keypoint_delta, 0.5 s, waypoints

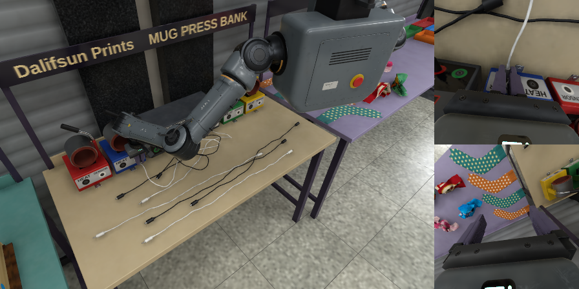R 551 388 1463, 0 100 0, -95 0 -30, 94. L -350 879 883, -12 98 16, -79 0 -61, 11. Base. Camera 1730, 0 66 75, 100 0 0

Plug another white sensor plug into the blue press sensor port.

R500501500 L494498508509500507491500493 B501501499
